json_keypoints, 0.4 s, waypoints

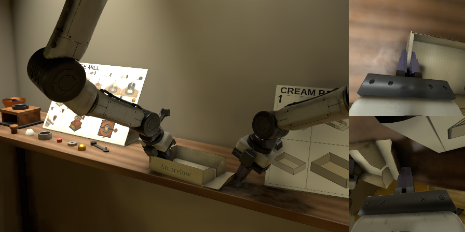R 110 -75 34, 31 28 -91, -68 -61 -42, 0. L 320 96 26, 43 -48 -77, -75 -67 0, 6. Base. Camera -807 313 440, 95 -20 -24, -20 -98 2
{"right": {"points": [72.4, -108.6, 143.5, 116.5, -69.1, 38.6, 102.9, -81.2, 30.3]}, "left": {"points": [268.5, 153.1, 118.0, 310.6, 87.2, 26.1, 330.0, 104.5, 26.2]}, "base": [0.0, 0.0, 0.000]}

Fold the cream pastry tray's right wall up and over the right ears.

{"right": {"points": [81.9, -100.0, 153.9, 135.7, -51.1, 55.5, 103.2, -80.7, 34.9]}, "left": {"points": [266.0, 153.7, 109.7, 311.5, 87.6, 20.0, 326.4, 100.9, 20.0]}, "base": [-0.1, -0.1, 0.000]}
